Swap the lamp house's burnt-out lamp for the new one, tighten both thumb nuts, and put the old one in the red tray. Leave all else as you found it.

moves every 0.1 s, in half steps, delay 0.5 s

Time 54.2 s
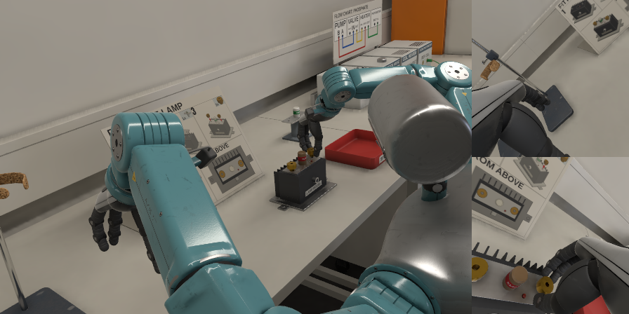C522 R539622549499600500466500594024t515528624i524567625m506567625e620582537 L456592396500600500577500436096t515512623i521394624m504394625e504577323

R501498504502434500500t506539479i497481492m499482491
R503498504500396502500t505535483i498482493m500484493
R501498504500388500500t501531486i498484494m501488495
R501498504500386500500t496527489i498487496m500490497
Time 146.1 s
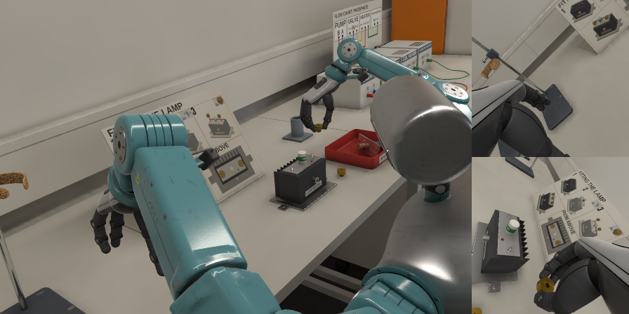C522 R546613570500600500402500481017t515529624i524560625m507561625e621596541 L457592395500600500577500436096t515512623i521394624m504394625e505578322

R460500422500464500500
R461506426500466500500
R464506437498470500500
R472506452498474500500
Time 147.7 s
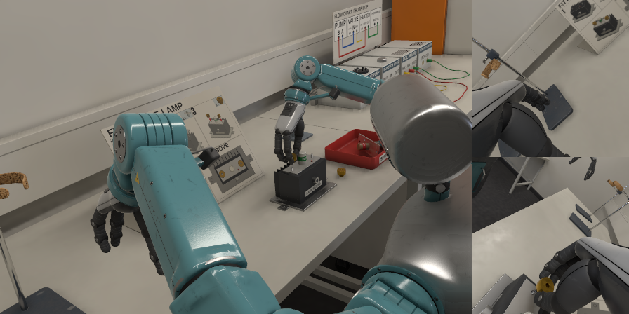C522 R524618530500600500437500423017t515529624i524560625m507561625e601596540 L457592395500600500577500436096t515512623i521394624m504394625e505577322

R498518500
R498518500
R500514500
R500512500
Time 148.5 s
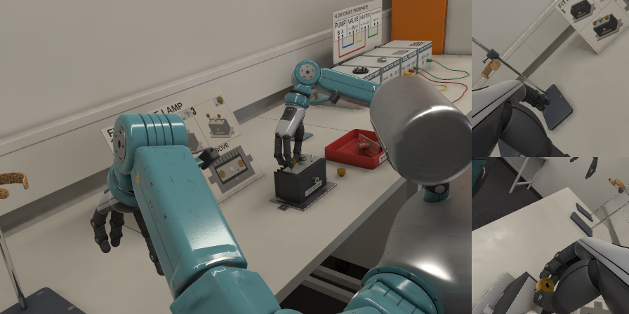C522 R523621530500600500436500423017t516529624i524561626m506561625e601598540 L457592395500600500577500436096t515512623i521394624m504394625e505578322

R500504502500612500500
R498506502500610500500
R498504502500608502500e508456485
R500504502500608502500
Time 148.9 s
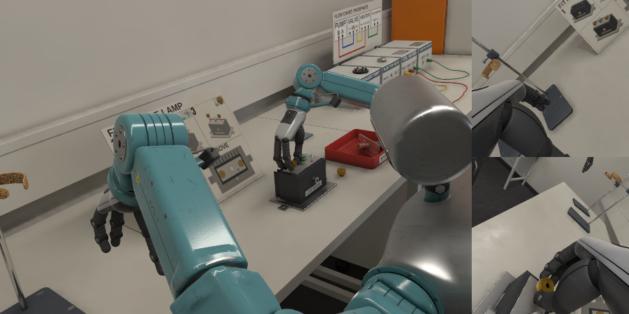C522 R523622530500600500427500432017t516528624i524560625m506560625e605599541 L457592394500600500577500436096t515512623i521394624m504394625e505578322

R499504504500610500500
R499504504500612500500e441448470
R502504502502612500500
R502504502502614498500
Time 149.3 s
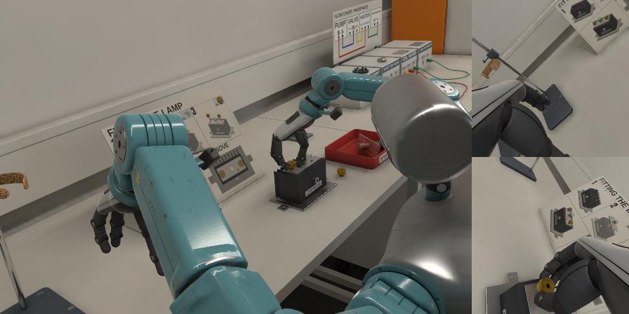C522 R523623530501600500400501505017t515528624i524560625m506560625e616592541 L457592394500600500577500436096t515512623i521394624m504394625e505577322

R502504502500608498500e411468454
R502504502500572498500
hold
hold
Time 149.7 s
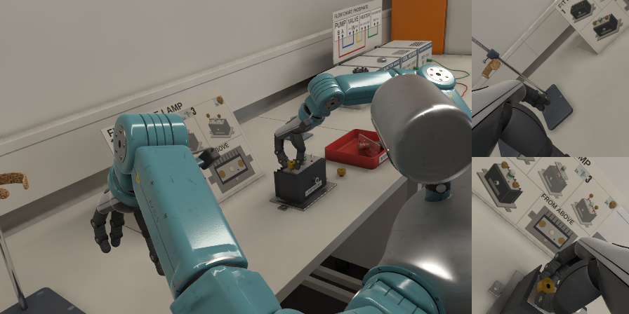C522 R523623531500600499435501576017t514528624i523560625m506561625e609582536 L457592394500600500577500436096t515512623i521394624m504394625e505577322

hold
R500504500500456498500t503511497i499495498m500496499
R500502500500410498500t501504499i500498499m500499499e572522537
R502502500500390500500t500499500i500501500m500501500
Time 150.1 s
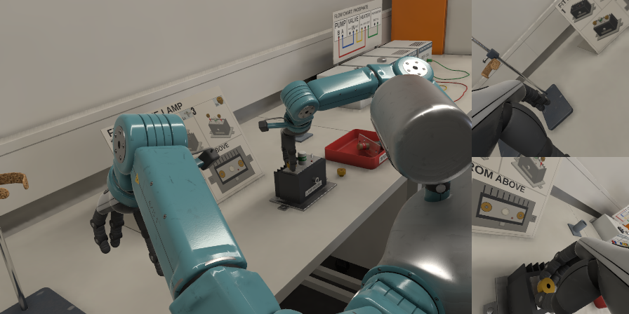C522 R523623531499600500500500600017t514528624i523560625m506561625e594575528 L457592394500600500577500436096t515512623i521394624m504394625e505577322

R500502500500386500500t499499500i500501500e584546541
R500500500500386500500t498498500i500501500m500502500
R502498498500386500500t499500500m500501500
R502498500500390500500t499498500i500501500m500502500e540548521
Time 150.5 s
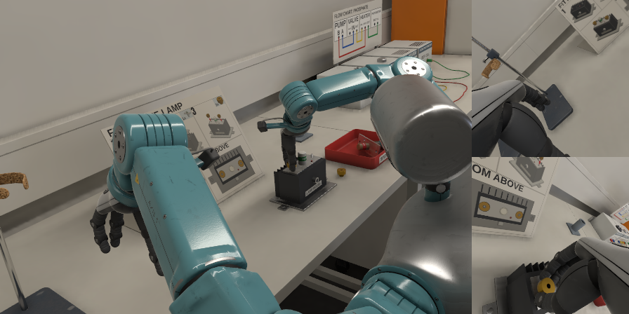C522 R523623531500600500490500600017t514528624i523560625m506561625e596576529 L457592394500600500577500436096t515512623i521394624m504394625e505577322

R502498502498392502500t500499500
R502496500498392502500t500501500
R502498500500394500500t501502500m501500500
R500498500500392500500t501502500i500498499e441518501
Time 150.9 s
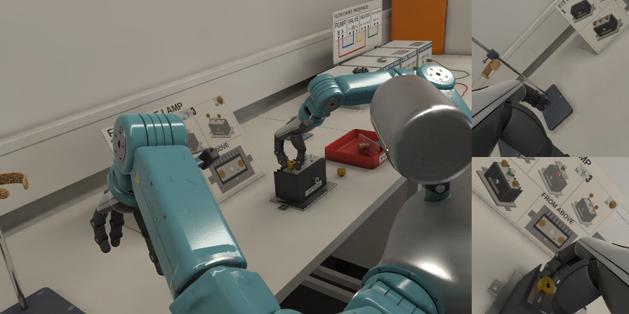C522 R523623531501600500421500561021t515526624i524562626m506562625e612585537 L457592395500600500577500436096t515512623i521394624m504394625e505578322

R498500500500396500500t502512497i499492498m500494498
R498500500500462502500t503524492i498486495m499488495
R502502500500548500500t503529488i497483494m499486493
R504500501502598500500t503528490i497485495m499490496e570480505
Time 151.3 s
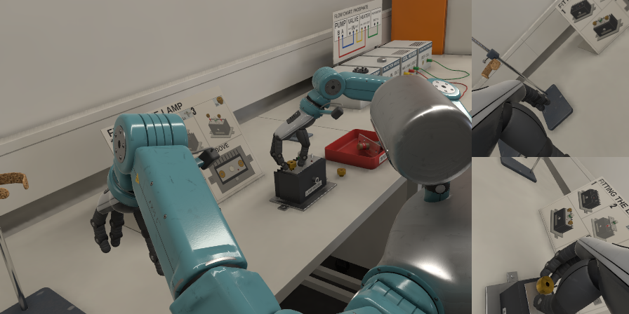C522 R524622531500600500401500485024t514525624i524564626m506564625e616594541 L457592394500600500577500436096t515512623i521394624m504394625e505578322

R502500500502608500500t504525491
R500500500500608500500t504522492i498487495e540460489
R500500500500608502500t504517495i498489497m500492497
R500500500502608502500t503510497i499493498m501496498
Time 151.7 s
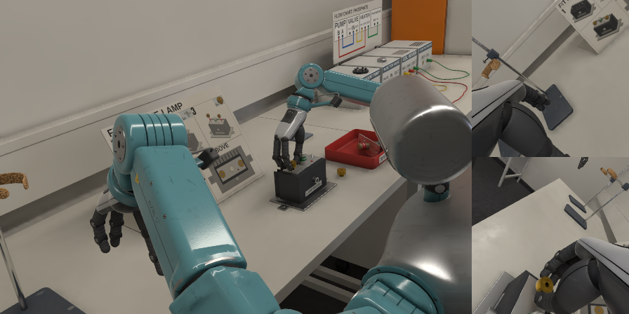C522 R523622531500600500427500432017t515529623i524562625m506561624e605598541 L457592395500600500577500436096t515512623i521394624m504394625e505578322

R500500500500608500500t503506498i499494498m501497499
R500500500500610500500t502504499i499495499m501498500e445444469
R498502500502612500500t502503500i499496499m500499500
R498500500502612500500t502505499m500498499e415450455
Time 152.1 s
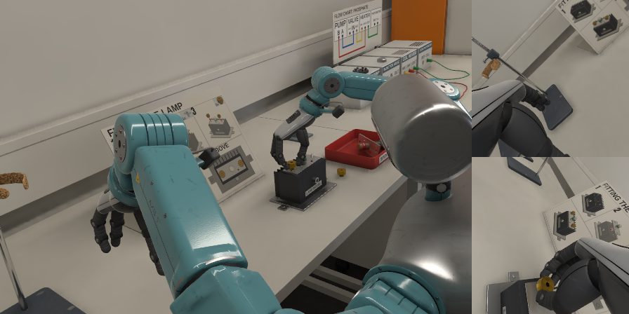C522 R524622531501600500400501499016t514531623i524562625m505562624e616592540 L457592394500600500577500436096t515512623i521394624m504394625e505577322

R500502500500612500500
R500500500500556500500t501503500i499499500m500499500
R500500500500466498500t499500500i500501500m500500501
R502500500500406500500t500499500i500501500m500501500e574528538
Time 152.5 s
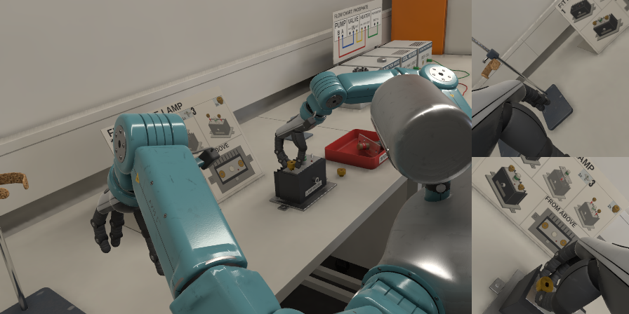C522 R524622531500600499430501572018t514529623i525562625m506562625e611582536 L457592395500600500577500436096t515512623i521394624m504394625e505577322

R502502498500390500500t500498500i500502500m500502500
R500500498500388500500t500498500i500502500m500503500e580546536
R500500500500388500500t500500499i500499500m500501500
R500498500498388502500i500501500m500501500
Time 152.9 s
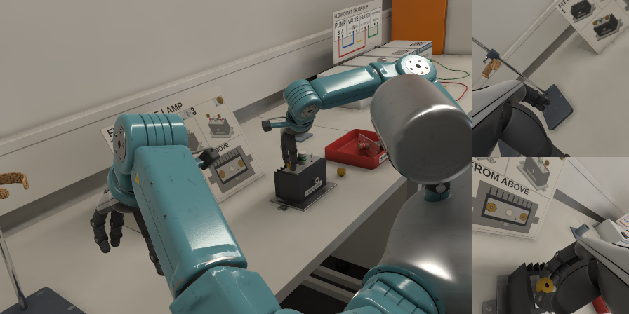C522 R524622531500600500491500600018t515528624i524562625m506562625e596575528 L457592394500600500577500436096t515512623i521394624m504394625e505577322

R500500502498392502500t500501500
R500500502500394502500i500500499
R500500500500394500500e473532509
R500500500500392500500t501503501i499498500m500498500
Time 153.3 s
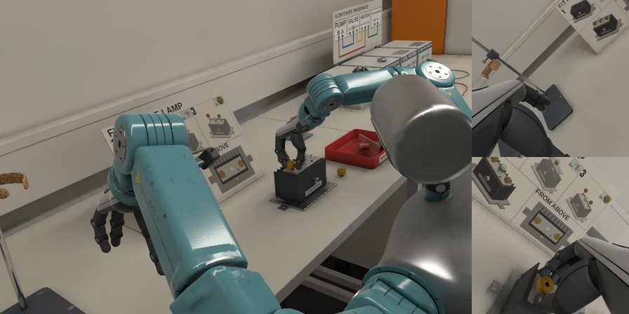C522 R524622531501600500426501567023t514526624i524565626m506564625e612582536 L457592395500600500577500436096t515512623i521394624m504394625e505577322

R498500502498390500500t501508498i499495499m500496498
R498502502498430500500t503523492i498488496m499488495
R500502500500516500500t503528488i498485494m499486493e516490500
R502500498502584500500t502523491i498488496m500490496
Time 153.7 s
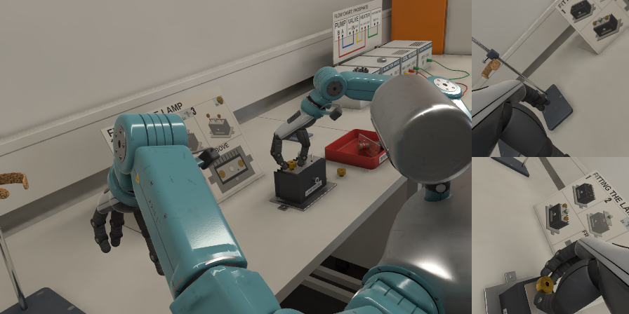C522 R524622531500600500400500493023t515527624i524566626m506565625e616593541 L457592395500600500577500436096t515512623i521394624m504394625e505577322

R502498498502606500500t502524490i498488496m500490496
R500500500502606500500t502523491
R498500498502606502500t502520492i498489496m499490496
R498500498500608502500t502517494i498491497m500492497e502452482
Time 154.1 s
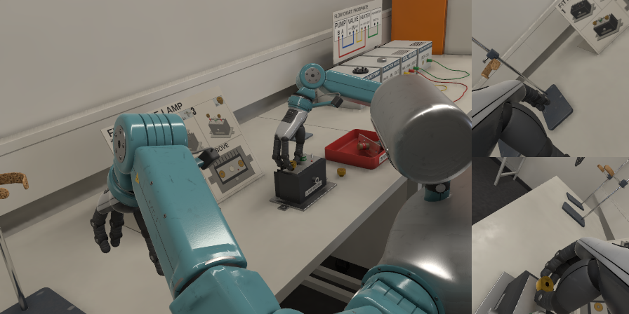C522 R523622531500600499428500431017t516531623i524563625m506562624e604598541 L457592395500600500577500436096t515512623i521394624m504394625e505577322

R498500500500610502500t502515495i498492498m500493498
R498500500500610500500t502514496i498493498m500494498
R498500500500612500500t502513496e434446465
R498500502502612500500t502512496i499494498m500495498
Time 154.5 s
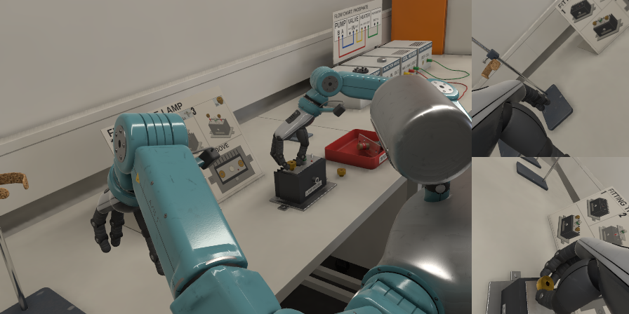C522 R524622531501600500400501491016t515532623i524563625m506563624e616593541 L457592395500600500577500436096t515512623i521394624m504394625e505578322

R498500502502612500500e412454450
R498500502502586500500t501509498i499496499m500497499
R498500500500502498500t501503500i500499500m500499500
R500500500500426498500t501500500i500501500m500501500
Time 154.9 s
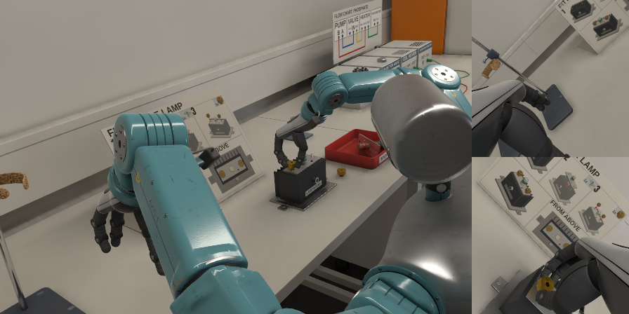C522 R524622531500600499425501566017t514531623i524563625m506563624e612582536 L457592394500600500577500436096t515512623i521394624m504394625e505577322

R502500500500394500500t501499500i500502500m500501500e583540545
R500502500500388500500t500499500i500503500m500502500
R500502500498386500500t499499500i500503500m500503500e572554535
R502500502498388500500t499501500i500499500m500501500
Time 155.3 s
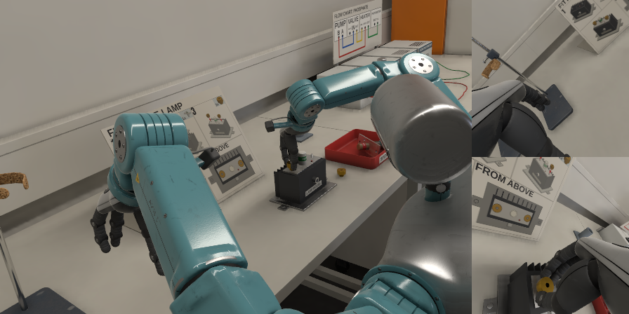C522 R524622531499600500490500600017t514530623i524562624m506562624e596573527 L457592394500600500577500436096t515512623i521394624m504394625e505577322

R502498502500390502500i500499500
R500500502500392502500t500501500
R498500502498394500500e482536512
R498500502498394500500t501502501i500502501m500499501
